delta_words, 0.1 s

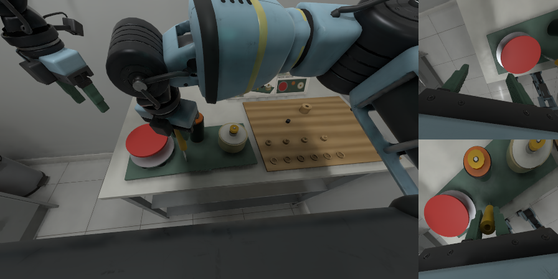R -76 293 228, 6 98 19, 95 0 -30, 21. L -303 234 285, 0 100 0, 92 0 -40, 76. Base. Head -5 54. Camera 457, 0 81 58, 100 0 0

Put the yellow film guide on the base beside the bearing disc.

R down 6 close 7 L right 0 B500500500
